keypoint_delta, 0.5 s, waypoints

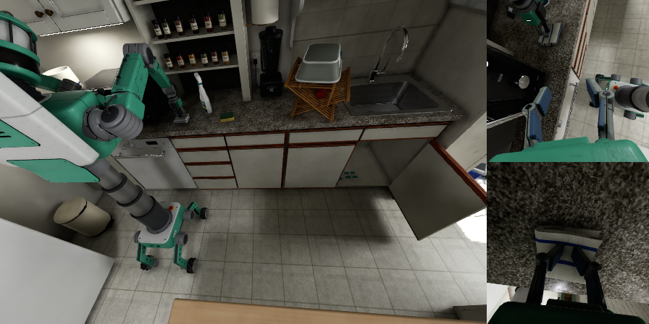R -543 679 1102, 0 100 0, 100 0 -7, 16. L -794 477 904, 51 81 28, 34 10 -93, 60. Base. Camera 1581, -9 75 66, 99 12 0

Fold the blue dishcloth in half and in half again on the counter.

R503501483502500507498500491 L500500500 B500500500
